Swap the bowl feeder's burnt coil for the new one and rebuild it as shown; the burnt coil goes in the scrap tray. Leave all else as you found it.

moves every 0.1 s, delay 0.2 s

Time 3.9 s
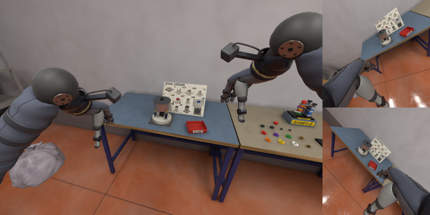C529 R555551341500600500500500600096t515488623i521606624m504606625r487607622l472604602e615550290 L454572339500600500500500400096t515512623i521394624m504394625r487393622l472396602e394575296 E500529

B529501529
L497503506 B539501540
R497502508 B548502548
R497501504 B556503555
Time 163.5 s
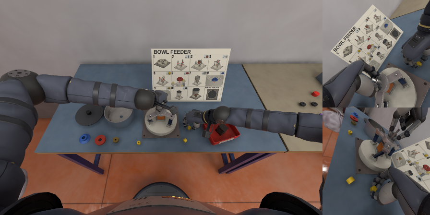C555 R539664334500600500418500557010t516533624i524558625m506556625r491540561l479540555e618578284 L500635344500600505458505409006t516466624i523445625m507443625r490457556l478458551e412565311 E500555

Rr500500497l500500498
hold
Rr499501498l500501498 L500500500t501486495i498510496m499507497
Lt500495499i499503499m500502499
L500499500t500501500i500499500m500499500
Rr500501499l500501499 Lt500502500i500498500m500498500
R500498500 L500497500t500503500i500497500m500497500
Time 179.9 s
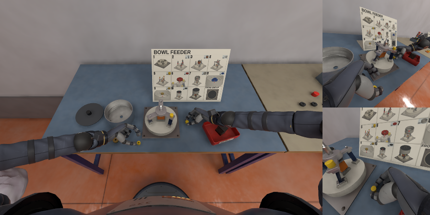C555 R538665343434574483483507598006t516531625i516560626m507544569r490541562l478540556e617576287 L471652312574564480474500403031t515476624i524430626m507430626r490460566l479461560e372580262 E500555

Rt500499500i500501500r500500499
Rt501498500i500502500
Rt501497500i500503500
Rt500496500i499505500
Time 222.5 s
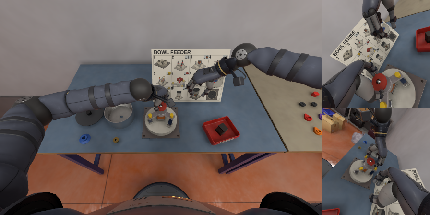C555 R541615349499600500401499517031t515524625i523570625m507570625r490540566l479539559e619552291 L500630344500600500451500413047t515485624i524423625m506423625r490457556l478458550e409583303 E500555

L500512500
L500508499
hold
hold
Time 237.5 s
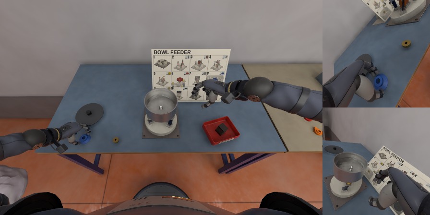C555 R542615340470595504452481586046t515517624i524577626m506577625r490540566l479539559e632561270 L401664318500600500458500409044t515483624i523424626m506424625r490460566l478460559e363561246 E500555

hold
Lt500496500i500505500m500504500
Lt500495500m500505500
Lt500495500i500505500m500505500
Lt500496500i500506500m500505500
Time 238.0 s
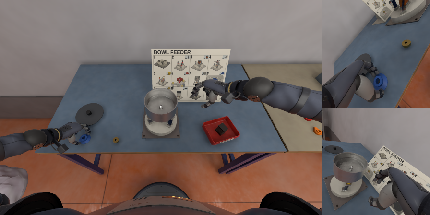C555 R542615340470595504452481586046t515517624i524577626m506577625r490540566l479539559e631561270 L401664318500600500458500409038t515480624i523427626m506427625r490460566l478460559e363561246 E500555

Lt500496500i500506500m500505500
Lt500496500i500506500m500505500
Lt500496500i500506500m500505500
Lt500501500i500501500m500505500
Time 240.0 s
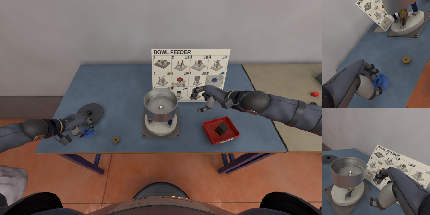C555 R538620338449585509476476594046t515517624i524577626m506577625r490540566l479539559e632569264 L418645323499600500457500410024t515474624i524435625m507435625r490459557l478458552e363559247 E500555

R495512493498511514500 L544471511r500498499e507510526
R495512493498511514500 L544471512500501500500t502484496i499509497m499506498e509511530
R495512493498511514500 L544472511500501500500i499510497
R495512493498511514500e491530479 L544472511500502500500
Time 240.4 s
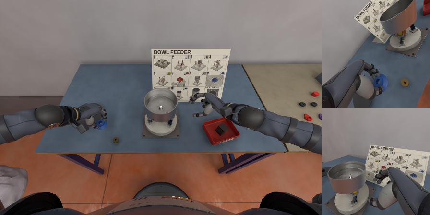C555 R536625335434573515497477597046t515517624i524577626m506577625r490540566l479539559e631579256 L438633328500600500456500410024t516474624i523434626m506435625r490457556l478458551e366563258 E500555

R495512493497512514500 L544472511m500507497
R495512493497512514500 L544472511500501500500
R494512493498511514500 L545473512500501500500
R494513493498511513500 L546475512500501500500e530503545
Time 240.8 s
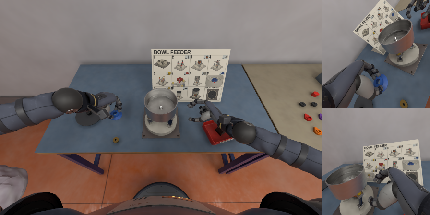C555 R534629332424561524515481597046t515517624i524577626m506577625r490540566l479539559e627593246 L455622332500600500454500411024t516474624i524435626m506435625r490457556l478458551e373568274 E500555

R495513493498511513500 L548481513500501500500
R495513493498511514500 L550488513500502500500
R494512493498511514500 L551494513
R494511493498511513500 L550500513
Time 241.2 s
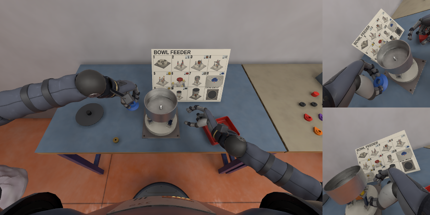C555 R531634330418545535534489593046t515517624i524577626m506577625r490540566l479539559e615608231 L475612338500600500452500412024t516474624i524435626m506436625r490457556l478458551e389571294 E500555

R495509494498509510500e470518474 L546511511501501500500t501483496m500506498e541509526
R497506496499506506500e480510484 L539521509e535511517
R498503498499503503500e489505492 L523525506
L508523503
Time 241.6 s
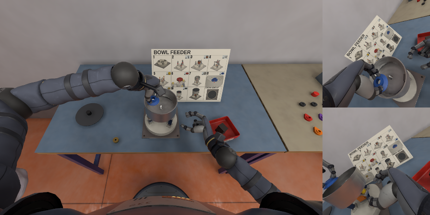C555 R529638328417532546548499588046t515517624i524577626m506577625r490540566l479539559e602616219 L496615343499600500451500413024t516474624i524435626m506436625r490457556l478458551e407575306 E500555

L500514500
hold
hold
hold
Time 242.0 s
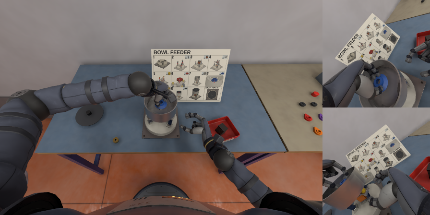C555 R529638328418531547550501587046t515517624i524577626m506577625r490540566l479539559e601617218 L500623344500600500451500413024t515474624i524435626m506435625r490457556l478458551e409578305 E500555

L501507501
L500513501
L500515500
L500513500
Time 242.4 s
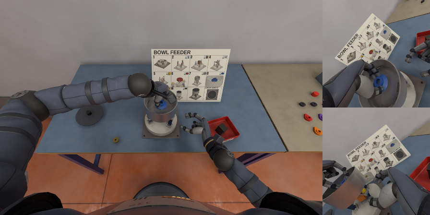C555 R528638328417531547550501587046t515517624i524577626m506577625r490540566l479539559e601617218 L500625344500600500451500413024t515474624i524435626m506435625r490457556l478458551e409580305 E500555

L500513500
L500512500
L500508500
hold
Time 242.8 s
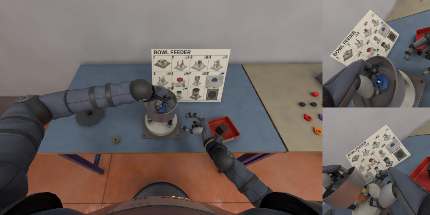C555 R528638328417531547550501587046t515517624i524577626m506577625r490540566l479539559e601617218 L500631344500600500451500413024t515474624i524435626m506435625r490457556l478458551e409583304 E500555

hold
Lt500492498i499505499m500503499
L500500500500499500500t500501500i500501500m500501500
Lt500502500i500498500m500498500
L500498499500500500500t500502500i500497500m500497500
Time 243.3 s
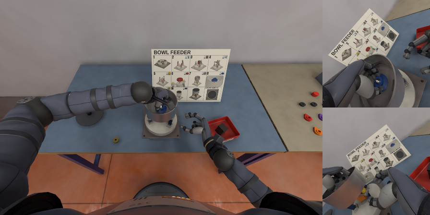C555 R528638328417531547550501587046t515517624i524577626m506577625r490540566l479539559e601617218 L500632344500600501451500413025t515475624i524434626m506435625r490457556l478458551e409583304 E500555

L500488499t500503500i500496500m500496500
L499475500t500507500i500491500m500492500r500501502l500501501
L495463498t500506500m500492500r500504503l501503503e495478507
L490458495r500501505l500502503
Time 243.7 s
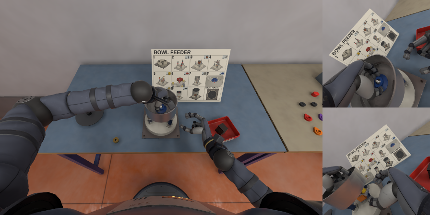C555 R528638328417531547550501587046t515517624i524577626m506577625r490540566l479539559e601617218 L500626344500600501451500413034t515479624i524429626m506430625r490457556l478458551e409581304 E500555

L476469488m500497500r500501503l501502505
L462485481499499501500r500499505
L454496478r500501505l501501504
L454502477500499500500r500501505l500500502
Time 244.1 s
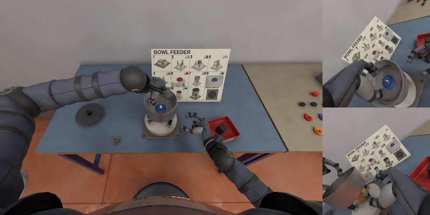C555 R528638327417531547550501587046t515517624i524577626m506577625r490540566l479539559e601617218 L490613339499600501452500412044t515483624i524424626m506424625r490459561l479461556e399573301 E500555

R500500500 L456511478500498500500r500500502l500500502
L460520480r500500501
L465529483499499500500
L469536485499498500500e476500466
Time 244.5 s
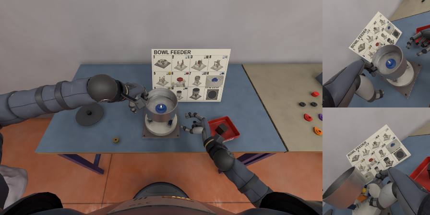C555 R529638328417531547550501587046t515517624i524577626m506577625r490540566l479539559e602617219 L471618330499600501454501411044t515483624i524424626m506424625r490460565l478461559e382572286 E500555

L471540486
L472540486500499500500
L472540486500498500500
L472540486
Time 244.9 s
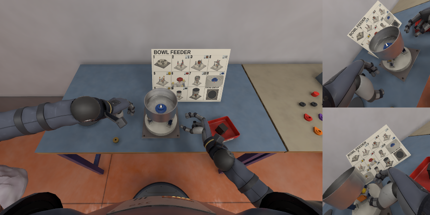C555 R529638328417531547550501587046t515517624i524577626m506577625r490540566l479539559e602617218 L460632324499600500455500411044t515483624i524424626m506424625r490460566l478461559e373573271 E500555

L472540486500499500500
L474537487500499500500
L480529490500499500500
L486520494500499500500
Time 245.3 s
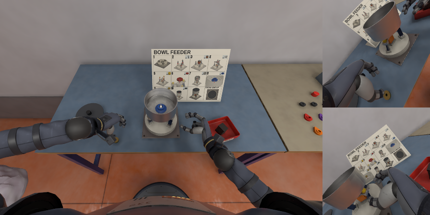C555 R529638328417531547550501587046t515517624i524577626m506577625r490540566l479539559e602617219 L447649318499600500457500410044t515483624i524424626m506424625r490460566l478461559e369574260 E500555

L493510497
hold
hold
hold
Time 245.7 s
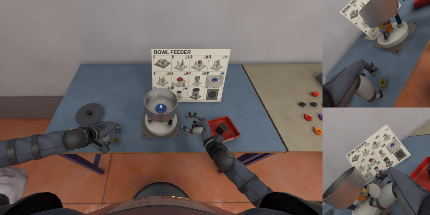C555 R529638328417531547550501587046t515517624i524577626m506577625r490540566l479539559e602617219 L442657316500600500458500409044t515483624i524424626m506424625r490460566l478461559e368574258 E500555

hold
L501511500
L501521500
L500521500
L500515501
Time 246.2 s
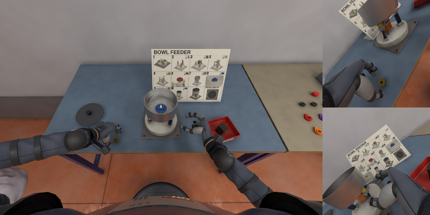C555 R529638328417531547550501587046t515517624i524577626m506577625r490540566l479539559e601617218 L443662316500600500458500409044t515483624i524424626m506424625r490460566l478461559e369576258 E500555

L500508500
hold
hold
hold
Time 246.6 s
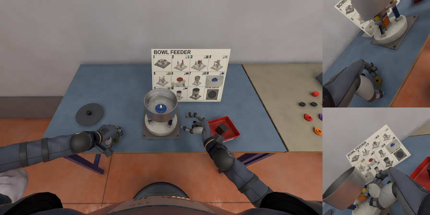C555 R529638328417531547550501587046t515517624i524577626m506577625r490540566l479539559e601617219 L443665316500600500458500409044t515483624i524424626m506424625r490460566l478461559e370579259 E500555

Lt500495500i500506500m500505500
hold
Lt500495500i500506500m500505500
Lt500496500i500507500m500505500
Lt500496500i500506500m500505500
Lt500496500i500507500m500505500
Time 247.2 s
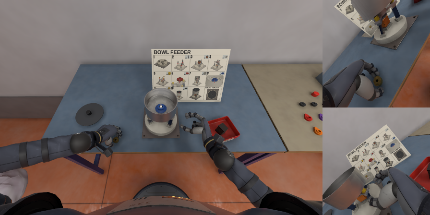C555 R529638328417531547550501587046t515517624i524577626m506577625r490540566l479539559e601617218 L443665316500600500458500409032t515478624i524431626m506430625r490460566l478461559e370579259 E500555

Lt500496500i500507499m500505500
Lt500495500i500502499m500505500
Lt500500499m500505500
Lt500498500i499502500m501500500
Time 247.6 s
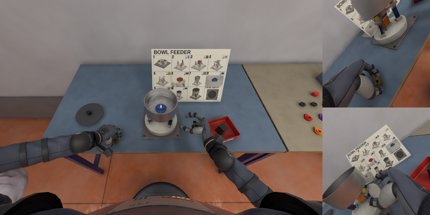C555 R529638328417531547550501587046t515517624i524577626m506577625r490540566l479539559e601617218 L443665316500600500458500409024t515475625i524437626m506435625r490460566l478461559e370579259 E500555

Lt501492498i499506499m500502499
Lt501484497i499508498m500504498r500500497l501500497
Lt502482495i499509497m499507497
Lr500500497
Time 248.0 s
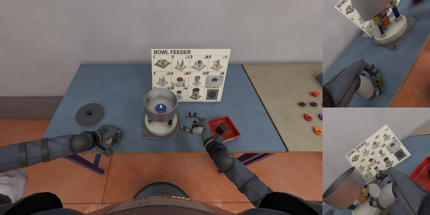C555 R529638328417531547550501587046t515517624i524577626m506577625r490540566l479539559e601617218 L443665316500600500458500409023t515475625i524437626m507436625r490460566l478461559e370579259 E500555

Lt502483496i498510497m500507497r500500497l501499497
L501493500i498511497m500507497
L501481500t502483496r500500497e496488501
L506469504500497500500r500500497l500500498e497487505
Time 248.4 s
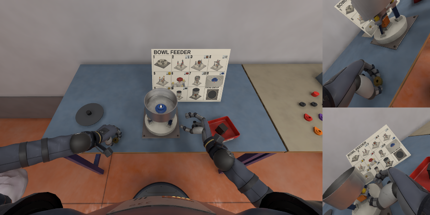C555 R529638328417531547550501587046t515517624i524577626m506577625r490540566l479539559e602617218 L443664316500600500458500409021t514473624i524437626m506437625r490460561l479460555e370578259 E500555

L515462508500494500500t502482495l500500498
L523459511500491500500r500499497l500500498
L527458513500490500500
L528459513500489500500
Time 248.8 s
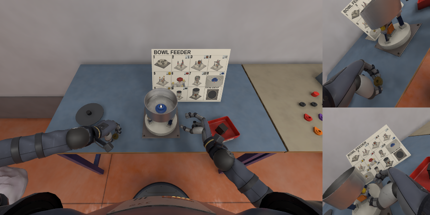C555 R529638328418531547550501587046t515517624i524577626m506577625r490540566l479539559e602617219 L447651318500600500464500407021t514473625i525437626m506437625r490460559l479460553e370575263 E500555

L528459513500489500500t503482495m500507497r499499499l500499499
L528459513500489500500e523506538
L528459514500489500500
L529460515500489501500r500498499l500499499
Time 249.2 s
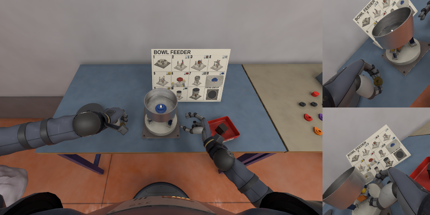C555 R529638328418531547550501587046t515517624i524577626m506577625r490540566l479539559e602617218 L459633324500600500480500402021t514473625i525437626m506437625r490459557l479460551e378579276 E500555

L532463516499488501500
L536471518499488500500
L541481520500488500500e552502541
L544490521500489500500e556502536
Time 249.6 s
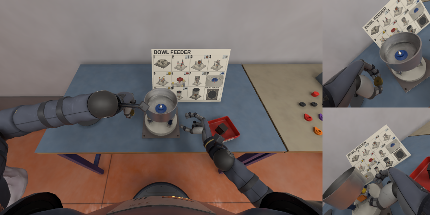C555 R529638328418531547550501587046t515517624i524577626m506577625r490540566l479539559e601617218 L475615331500600500500500400021t515473625i525437626m507437625r490457556l478458550e395581295 E500555

L546496522500489501500e557503530
L542507521501490500500e552506520
L536518518501492500500e541509511
L524525511501494500500e527511503
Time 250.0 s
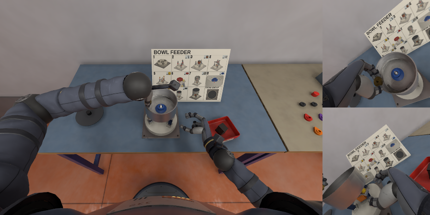C555 R529638328418531547550501587046t515517624i524577626m506577625r490540566l479539559e601617218 L492613340500600499515499401021t515473625i525437626m507437625r490457556l478458550e419582308 E500555

L510525505
L501518501
L499508500
hold
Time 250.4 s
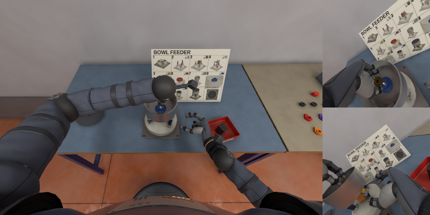C555 R528638328417531547550501587046t515517624i524577626m506577625r490540566l479539559e601617218 L500623344499600500522500402021t515473625i525437626m507437625r490457556l478458550e426587308 E500555

hold
L500503500
L500505501
L499506501
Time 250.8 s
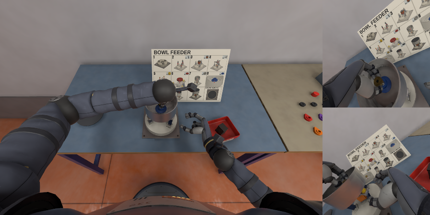C555 R528638328417531547550501587046t515517624i524577626m506577625r490540566l479539559e601617218 L500625344500600500522500402021t515473625i525437626m507437625r490457556l478458550e426587308 E500555

L500505500t504482495i497512496m499507498
hold
L500500500
hold
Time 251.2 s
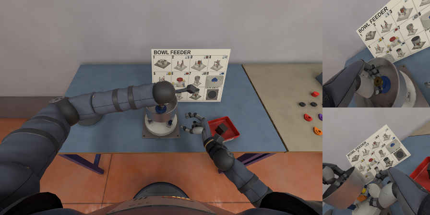C555 R529638328417531547550501587046t515517624i524577626m506577625r490540566l479539559e601617218 L500627344500600500522500402021t516473625i524437626m506438625r490457556l478458550e426588307 E500555

hold
L500501500
L500502500t501481495m500505498
L500502500
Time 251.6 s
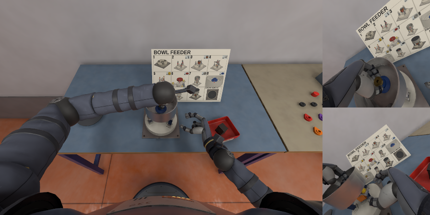C555 R529638328417531547550501587046t515517624i524577626m506577625r490540566l479539559e601617218 L500627345500600500522500402021t516473625i524437626m506438625r490457556l478458550e426588307 E500555

L500502500500501500500
L500501500500509500500
L501501500500520500500
L501501500500534500500e470487497
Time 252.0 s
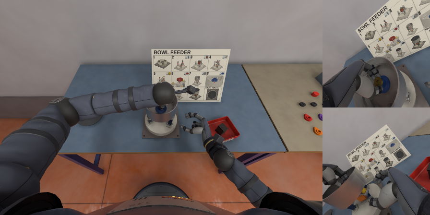C555 R528638328417531547550501587046t515517624i524577626m506577625r490540566l479539559e601617219 L500627345500600500516501401021t515473625i524437626m506438625r490457556l478458550e424588307 E500555

L501501500499545500500
L500501500499549500500
L501501500500550500500
L501502499500549499500e478475499
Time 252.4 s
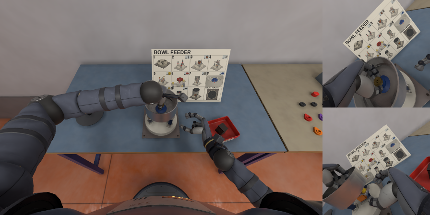C555 R529638328417531547550501587046t515517624i524577626m506577625r490540566l479539559e602617219 L501627345499600500465500406021t515473625i524437626m506438625r490457556l478458550e411581305 E500555

L501502499499548499500e487461507
L501502499499543499500e497458511
L500501500500538499500
L500501500500536500500
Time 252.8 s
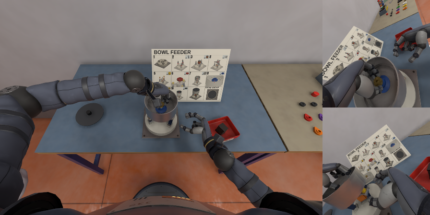C555 R529638328418531547550500587046t515517624i524577626m506577625r490540566l479539559e602617218 L501628344499600500409500459021t515473625i524437626m506438625r490457556l478458550e405567307 E500555

L500501499499538500500e515504507
L501502499499541500500t501481494
L501501500500544500500e530508511
L500501499500548500500
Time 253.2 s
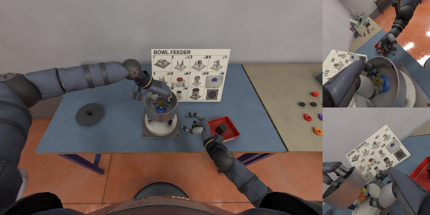C555 R529638328418531547550501587046t515517624i524577626m506577625r490540566l479539559e602617219 L501627344500600501401500515021t515474625i524437626m506438625r490457556l478458550e411567310 E500555

L500502499499550500500
L500501499499550501500e550498513
L500501499500550501500
L500501499500550501500
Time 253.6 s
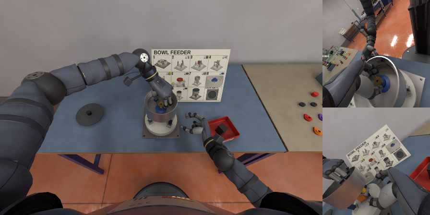C555 R529638328418531547550501587046t515517624i524577626m506577625r490540566l479539559e601617218 L501628344501600500429501571021t515473624i524437626m506438625r490457556l478458550e429569316 E500555

L500501499500546501500e547493504
L500501499500538501500
L500501499500524501500
L500501499500510501500
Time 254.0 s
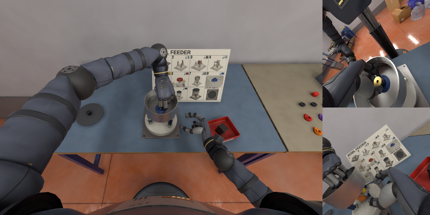C555 R529638328418531547550501587046t515517624i524577626m506577625r490540566l479539559e601617218 L501628344501600500491501600021t515473624i524437626m506438625r490457556l478458550e448566317 E500555

Lt500482495
hold
L500500500500500500500
hold
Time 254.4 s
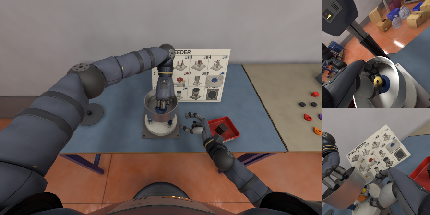C555 R529638328417531547550501587046t515517624i524577626m506577625r490540566l479539559e601617218 L501628344501600499506501600021t515473624i524437626m506438625r490457556l478458550e450566317 E500555

hold
hold
hold
L500500500
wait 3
Lt500489497i499507498m500503499
L501501499501497501500t500498500i500501500m500501500
L501501499501486501500t500501500i500499500m500499500
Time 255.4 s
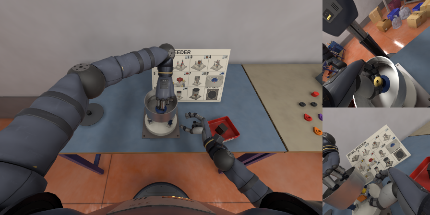C555 R529638328417531547550501587046t515517624i524577626m506577625r490540566l479539559e601617218 L501627344501600499506501600021t514473624i524437626m506438625r490457556l478458550e450566317 E500555

L500501500500473500500t500502500i500497500m500497500
L499501500500462500500t500503500i500496500m500496500e463505498
L498501500500454500500t501504500i500492500m500493500r500501501l500501501
L498500500500451500500i500494500r500501502l500501503
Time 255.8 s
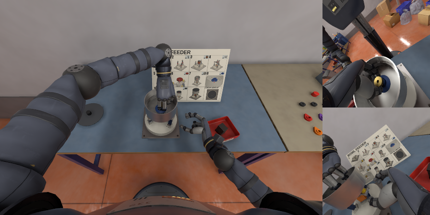C555 R528638328417531547550501587046t515517624i524577626m506577625r490540566l479539559e601617218 L501628344500600500478500597026t514476625i524435626m506436625r490457556l478458550e440567317 E500555

L499499500500450499500t501500499m500496500r500502506l501502506e448503489
L499499500500450499500t501499499i500500499r500501504l500500504
L499499500500451499500t500498500r500503504l500501502
L500500499500454499500r500501505l500500502
